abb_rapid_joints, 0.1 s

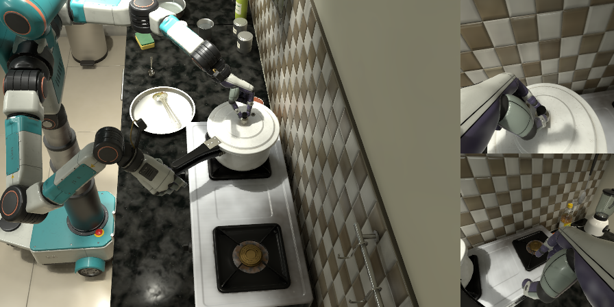R joints -2 66 38 116 62 -86 70, 450 -486 382, 42 39 -82, 65 -76 -4, 26, tips 15 16 122, 15 79 123, 6 36 86, -9 32 78, -18 32 70. L joints 93 -7 -83 52 60 -62 88, 670 -217 340, 6 -50 -86, -98 -21 6, 0, tips 16 -36 121, 16 -62 122, 7 -32 70, -8 -29 64, -17 -31 56. Torso joints 480. Camera 469 -1249 1451, 10 61 -78, 99 -10 5
T_ROB_R: MoveAbsJ [-1.5,66.4,38.0,116.1,62.0,-85.6,69.7], vmax, fine, tool0;
T_ROB_R: g_MoveTo 26.0;
T_ROB_R: Set_thumb [15.3,16.4,121.7];
T_ROB_R: Set_index [15.4,78.7,122.8];
T_ROB_R: Set_middle [6.4,36.1,86.4];
T_ROB_R: Set_ring [-8.7,31.7,78.2];
T_ROB_R: Set_little [-18.2,32.5,70.1];
T_ROB_L: MoveAbsJ [93.3,-6.9,-83.2,52.3,59.9,-61.5,88.0], vmax, fine, tool0;
T_ROB_L: g_MoveTo 0.0;
T_ROB_L: Set_thumb [15.6,-35.8,121.4];
T_ROB_L: Set_index [15.7,-62.1,122.2];
T_ROB_L: Set_middle [6.9,-32.1,69.9];
T_ROB_L: Set_ring [-7.6,-28.7,63.6];
T_ROB_L: Set_little [-17.1,-31.2,56.2];
Set_torso [480.0];

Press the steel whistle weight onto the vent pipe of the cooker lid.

T_ROB_R: MoveAbsJ [-1.5,66.4,37.8,116.0,62.0,-85.5,69.7], vmax, fine, tool0;
T_ROB_R: g_MoveTo 26.3;
T_ROB_R: Set_thumb [15.3,16.6,121.7];
T_ROB_R: Set_index [15.3,78.7,122.8];
T_ROB_R: Set_middle [6.3,36.3,86.1];
T_ROB_R: Set_ring [-9.0,31.7,78.1];
T_ROB_R: Set_little [-17.9,32.8,70.6];
T_ROB_L: MoveAbsJ [92.7,-6.8,-83.4,52.5,59.4,-61.1,88.3], vmax, fine, tool0;
T_ROB_L: Set_thumb [19.9,-69.6,102.4];
T_ROB_L: Set_index [22.8,-27.3,106.1];
T_ROB_L: Set_middle [6.8,-32.1,70.4];
T_ROB_L: Set_ring [-7.7,-28.7,62.3];
T_ROB_L: Set_little [-16.6,-31.3,56.8];
